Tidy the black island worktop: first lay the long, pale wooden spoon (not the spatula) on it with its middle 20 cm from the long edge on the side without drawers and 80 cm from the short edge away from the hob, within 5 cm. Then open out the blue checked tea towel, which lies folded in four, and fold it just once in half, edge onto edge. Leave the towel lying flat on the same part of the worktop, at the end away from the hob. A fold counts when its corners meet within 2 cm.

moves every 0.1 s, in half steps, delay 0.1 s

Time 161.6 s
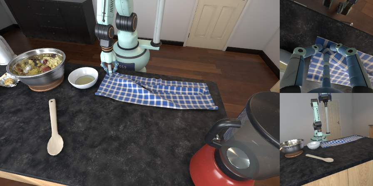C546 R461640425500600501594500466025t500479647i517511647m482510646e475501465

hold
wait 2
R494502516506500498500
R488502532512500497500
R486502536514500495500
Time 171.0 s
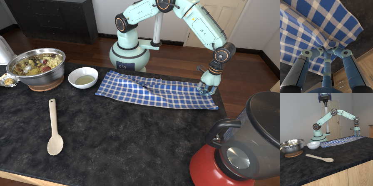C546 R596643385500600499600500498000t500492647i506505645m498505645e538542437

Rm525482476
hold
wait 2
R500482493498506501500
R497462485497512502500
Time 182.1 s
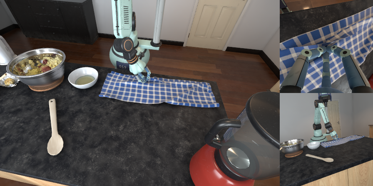C546 R517641408547588505552477418000t500492646i508503646m494503647e484510447

R552506509t500514493i483491489m517490488
R553502507t500523486i473485478m527484477
R553500507t500525483i471484475m530483473
R553500507
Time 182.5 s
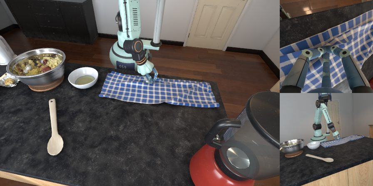C546 R527642410546589505553477418000t500494646i506502645m495503646e488510447

R552500506
R553500503t500524484m529483474
R552500501
R552500499
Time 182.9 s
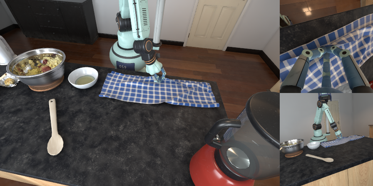C546 R539642411546589505553477418000t500494646i506503645m495503646e493510447

R552498499
R550498500
R546500500
R539500500
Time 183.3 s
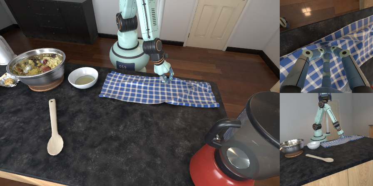C546 R550642411546589505553477418000t500494646i506503645m495503646e499512446

R522500500
Rt500520487i475487480m525485479
R500498500t500514491i482491487m518489486
Rt500507496i490496494m511494493
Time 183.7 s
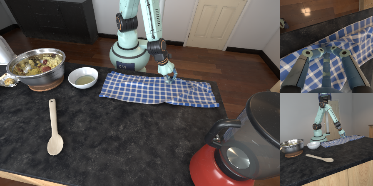C546 R554642411546589505553477418000t500494646i506503645m495503646e501512446

R507500500t500501499i498500499m503499498
R527500501499500498500
R544498501
R555498504t500508495i490495493m511494493
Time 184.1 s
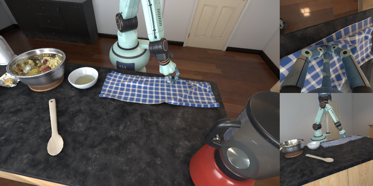C546 R560642411547588504552476418000t500492646i507504646m494504646e504513446

R560500503t500518489i479488484m522487483
R562498502t500524483i471484474m530483473
R562498502501500497500t500524484i472484476m529483474
R562498502501496497500
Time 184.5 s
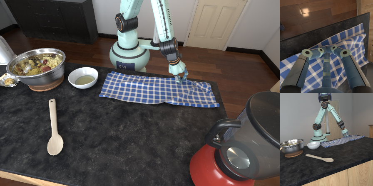C546 R573642411547588505552476418000t500495645i506503645m496504645e511515446

R560498500499492498500
R560498500500490500500i472484476m529482474
R560498500500488500500t500523485
R562500499499488498500
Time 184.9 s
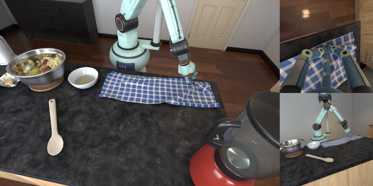C546 R585641411546588508558477422000t500495645i506503645m496504645e516518445

R560500500499492498500
R559500501
R557498502
R557498502500498500500
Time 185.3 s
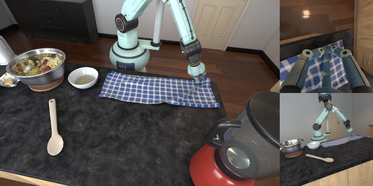C546 R598641411546588510561476425000t500495645i506503645m496504646e523522444

R554500505500494500500
R547500505500488500500
R539500508498484501500
R534498508498482501500
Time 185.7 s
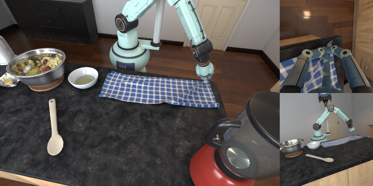C546 R609641412545589513567477429000t500495645i506503645m496504646e530527444

R533498509499482503500
R536500510499484503500
R538498513498486501500
R541490518500490500500
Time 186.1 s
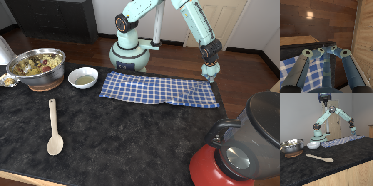C546 R617641415541590517575477438000t500495645i506503645m496504646e535531444

R536476517
R519456507
R505448497
R499466496t500519487i475486481m525484479
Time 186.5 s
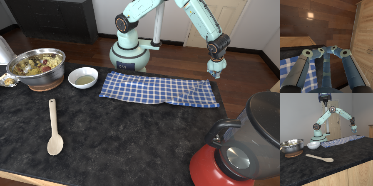C546 R623634417540590519577478441000t500495645i506503645m496504646e537532446

Rt500513492i482491488m518489487
Rt500507496i490495494m510493493
Rt500500499i498499499m503498498
R497498495498500501500t500500499i499500499m502498498
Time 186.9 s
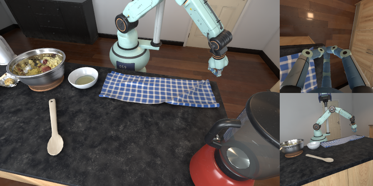C546 R623632417540590519577478441000t500494646i506504646m495504646e536530447

R487496477496498508500t500494500i504503500m496502500
R478494457493496514500t500486501i511507501m488507501
R471492435487496521500t500482501i515509501m484509501
R462490422485494524500
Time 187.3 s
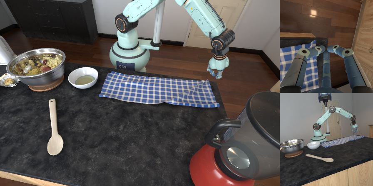C546 R619630410533593516580481443013t500484646i513507646m489507646e536531446

R457492415486494526500t500493500i507504500
R456498414486494526500t500499500
R453506413486496526500m499500500
R454510418487496523500
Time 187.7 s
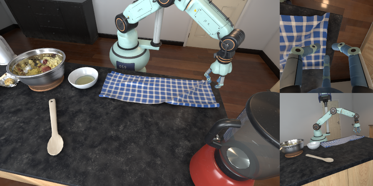C546 R607630389512599506586493449035t500475647i522513646m478513647e538540439

R460514430487496521500
R470520445491498516500t500501500i499499500m501499499
R483532468494500509500
R493540486498500504500
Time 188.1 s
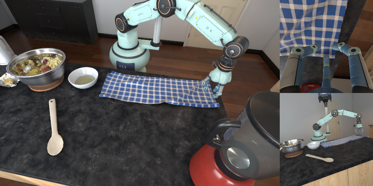C546 R601633377501600500587499451034t500475647i522513646m478513647e539546435

R497540495
R499534496
R499518498
R500504500
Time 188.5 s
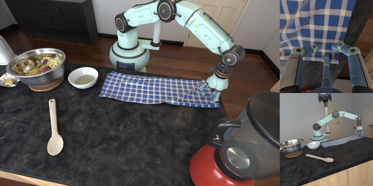C546 R600641376500600500587500451032t500476647i521512646m479512646e540551433

hold
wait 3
R500502500
R500504500
R500506500
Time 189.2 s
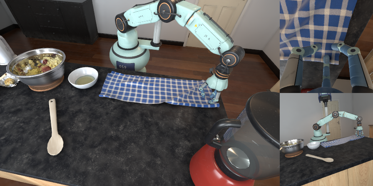C546 R600642376500600500587500451032t500476647i521512646m479512646e540551433

hold
R500502500
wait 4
R500502500
R500504500
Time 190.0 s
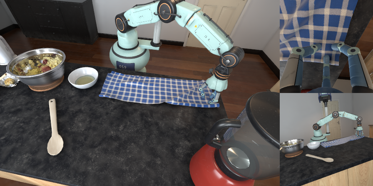C546 R600642376500600500587500451032t500476647i521512646m479512646e541552433

R500504500
R500504500
hold
hold
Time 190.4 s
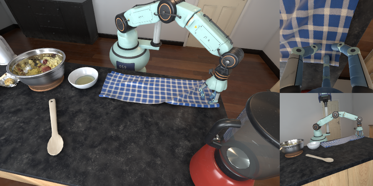C546 R600643376500600500587500451032t500476647i521512646m479512646e541552433

hold
R500502500
R500504500
Ri500500501
R500504500
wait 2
Rt500505500i496498500m503498500
hold
Rt500505500i495498500m503498500
Rt500505500i496498500m504498500
Rt500505500i496497500
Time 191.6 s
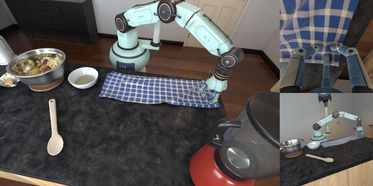C546 R600643376500600500587500451024t500480647i517510647m482511646e541552433

R500506500t500505500i496497500m504498500
Rt500505500i496497500m504498500
Rt500505500i496497500m504498500
R500504500t500505500i496497500m504498500
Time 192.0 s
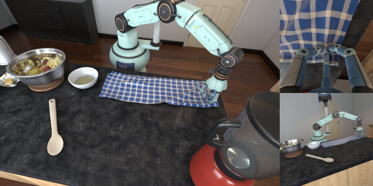C546 R600643376500600500587500451015t500486647i513508647m486509646e541552433

Rt500506500i496497500m504497500
Rt500505500i495496500m504497500
Rt500506499m504497500
Rt500507499i499498499m505497500
